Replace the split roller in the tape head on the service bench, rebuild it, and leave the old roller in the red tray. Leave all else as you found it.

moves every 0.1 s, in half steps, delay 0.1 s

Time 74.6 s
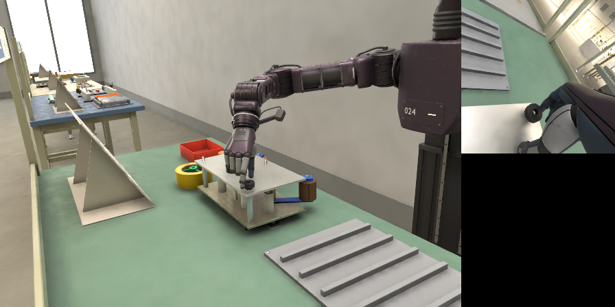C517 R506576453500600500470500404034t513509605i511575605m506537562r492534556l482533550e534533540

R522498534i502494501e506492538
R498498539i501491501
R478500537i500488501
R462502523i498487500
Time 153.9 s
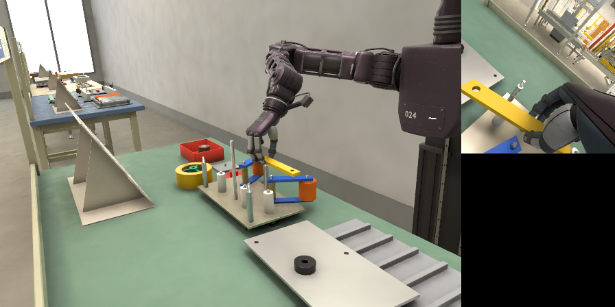C517 R514571477504600492415500448016t512523605i520551606m505552605r491535547l482535543e540517560

R471514601500508500500e542516582
R478522581500508500500
R488530546500506500500
R496530517
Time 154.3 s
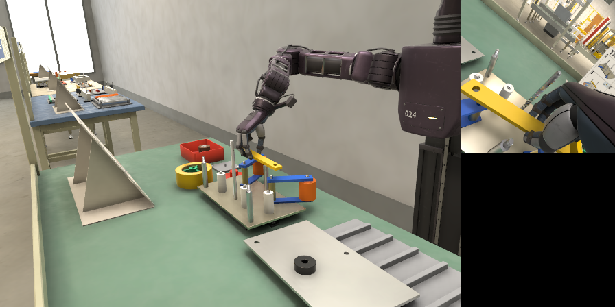C517 R509576494504600492412499452016t512523605i520551606m505552605r491535547l482535543e547521573

R499516503502502499500
hold
hold
hold
hold
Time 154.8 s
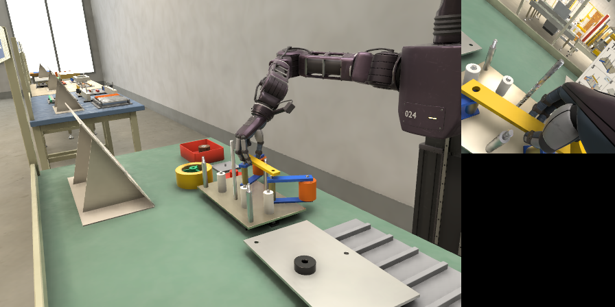C517 R508578495504600492412500453016t512523605i520551606m505552605r491535547l482535543e547522573

Rt505531487r500501499
R503498497
hold
hold
hold
